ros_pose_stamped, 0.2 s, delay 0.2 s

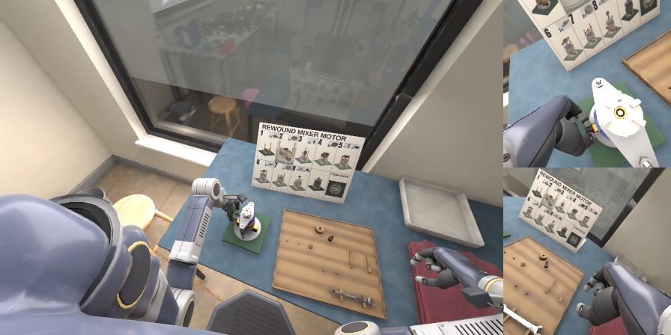R 358 -350 203, -3 17 -98, 98 17 0, 13, tips 15 27 125, 15 67 126, 7 44 74, -10 40 66, -21 39 60. L 383 199 52, -37 -24 -90, -92 -1 38, 3, tips 14 -34 123, 16 -58 125, 7 -45 63, -10 -43 56, -22 -42 51. Base. Camera 105 28 764, 60 22 -77, 34 -94 0
right_pose: {position: {x: 0.3579, y: -0.3502, z: 0.2025}, orientation: {x: -0.640, y: -0.763, z: -0.057, w: 0.067}}
right_gripper: {position: 0.0135}
right_thumb: {thumb_x: 0.0154, thumb_y: 0.0269, thumb_z: 0.1246}
right_index: {index_x: 0.0152, index_y: 0.0669, index_z: 0.1260}
right_middle: {middle_x: 0.0065, middle_y: 0.0438, middle_z: 0.0743}
right_ring: {ring_x: -0.0098, ring_y: 0.0401, ring_z: 0.0659}
right_little: {little_x: -0.0212, little_y: 0.0393, little_z: 0.0595}
left_pose: {position: {x: 0.3833, y: 0.1989, z: 0.0522}, orientation: {x: 0.708, y: -0.670, z: -0.052, w: 0.220}}
left_gripper: {position: 0.0027}
left_thumb: {thumb_x: 0.0136, thumb_y: -0.0340, thumb_z: 0.1235}
left_index: {index_x: 0.0159, index_y: -0.0579, index_z: 0.1249}
left_middle: {middle_x: 0.0065, middle_y: -0.0453, middle_z: 0.0626}
left_ring: {ring_x: -0.0099, ring_y: -0.0435, ring_z: 0.0558}
left_little: {little_x: -0.0220, little_y: -0.0416, little_z: 0.0511}
base: {forward: 0.0000, left: 0.0000, turn_left: 0.000}

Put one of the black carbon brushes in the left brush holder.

right_pose: {position: {x: 0.3577, y: -0.3512, z: 0.2022}, orientation: {x: -0.640, y: -0.763, z: -0.058, w: 0.068}}
right_gripper: {position: 0.0132}
right_thumb: {thumb_x: 0.0155, thumb_y: 0.0273, thumb_z: 0.1246}
right_index: {index_x: 0.0151, index_y: 0.0667, index_z: 0.1260}
right_middle: {middle_x: 0.0064, middle_y: 0.0440, middle_z: 0.0741}
right_ring: {ring_x: -0.0098, ring_y: 0.0401, ring_z: 0.0656}
right_little: {little_x: -0.0208, little_y: 0.0393, little_z: 0.0591}
left_pose: {position: {x: 0.3831, y: 0.2015, z: 0.0528}, orientation: {x: 0.706, y: -0.671, z: -0.051, w: 0.221}}
left_gripper: {position: 0.0000}
left_thumb: {thumb_x: 0.0208, thumb_y: -0.0599, thumb_z: 0.1125}
left_index: {index_x: 0.0213, index_y: -0.0306, index_z: 0.1116}
left_middle: {middle_x: 0.0065, middle_y: -0.0453, middle_z: 0.0625}
left_ring: {ring_x: -0.0100, ring_y: -0.0437, ring_z: 0.0555}
left_little: {little_x: -0.0214, little_y: -0.0412, little_z: 0.0511}
base: {forward: -0.0001, left: 0.0000, turn_left: 0.000}
